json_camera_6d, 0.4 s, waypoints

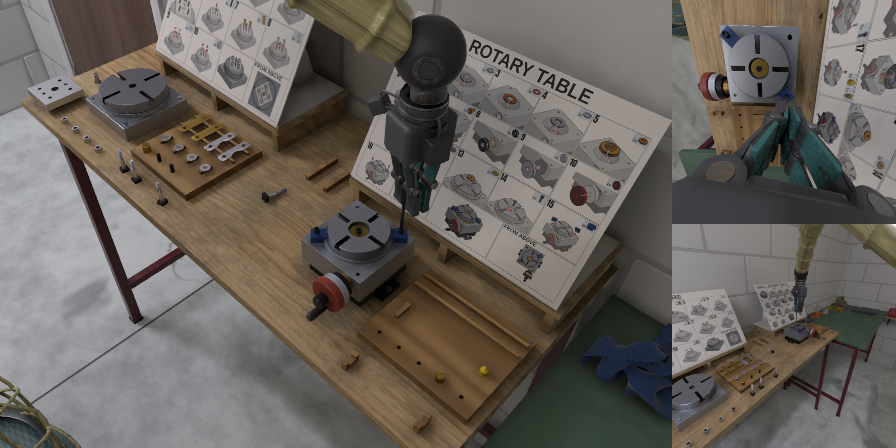R 111 -41 893, 0 71 71, 87 -35 35, 4. Base. Camera 1650, 0 -70 -71
{"arm": {"position": [0.111, -0.041, 0.893], "rotation": [-0.495, -0.618, 0.612, 0.869, -0.348, 0.351], "gripper": 0.004}, "base": [0.000, 0.000, 0.000]}

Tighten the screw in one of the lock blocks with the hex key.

{"arm": {"position": [0.107, -0.039, 0.893], "rotation": [-0.296, -0.684, 0.667, 0.955, -0.210, 0.209], "gripper": 0.000}, "base": [0.000, 0.000, 0.000]}
